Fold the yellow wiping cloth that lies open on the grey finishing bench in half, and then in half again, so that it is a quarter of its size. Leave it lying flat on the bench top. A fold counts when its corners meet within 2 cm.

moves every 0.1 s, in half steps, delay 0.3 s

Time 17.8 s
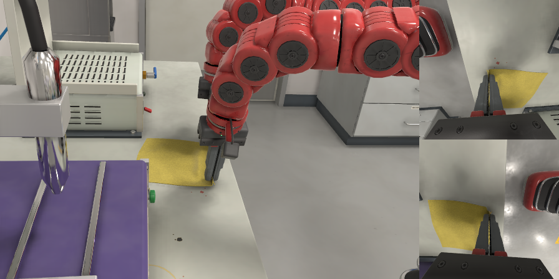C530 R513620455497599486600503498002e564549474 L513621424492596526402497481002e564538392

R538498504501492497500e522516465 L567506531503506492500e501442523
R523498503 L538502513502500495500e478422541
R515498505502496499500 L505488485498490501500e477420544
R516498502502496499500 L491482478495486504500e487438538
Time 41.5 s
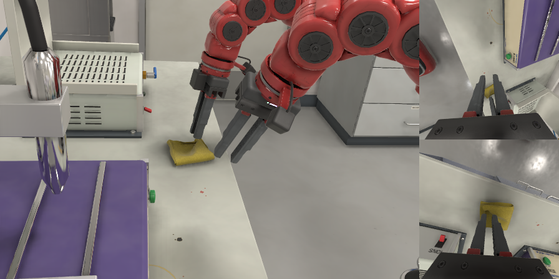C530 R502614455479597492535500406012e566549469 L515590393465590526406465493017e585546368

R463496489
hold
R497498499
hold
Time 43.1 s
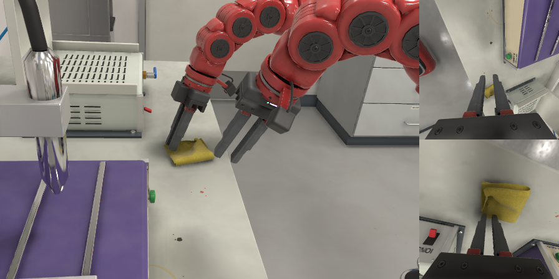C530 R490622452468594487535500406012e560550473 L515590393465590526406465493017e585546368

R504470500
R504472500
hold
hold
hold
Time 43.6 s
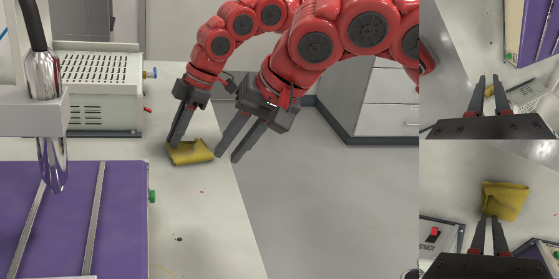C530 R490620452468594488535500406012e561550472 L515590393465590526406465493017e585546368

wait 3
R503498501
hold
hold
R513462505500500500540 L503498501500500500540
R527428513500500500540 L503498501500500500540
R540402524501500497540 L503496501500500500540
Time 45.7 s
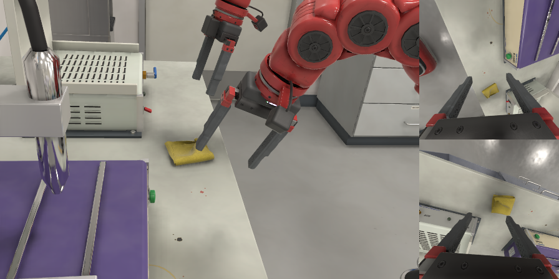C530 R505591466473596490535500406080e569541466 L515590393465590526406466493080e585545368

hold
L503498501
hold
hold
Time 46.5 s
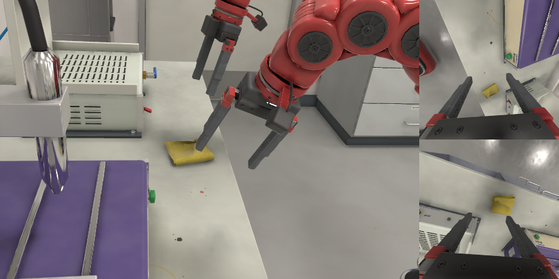C530 R505591466474596490535500406080e569541466 L515590393465590526406466493080e585546368

done
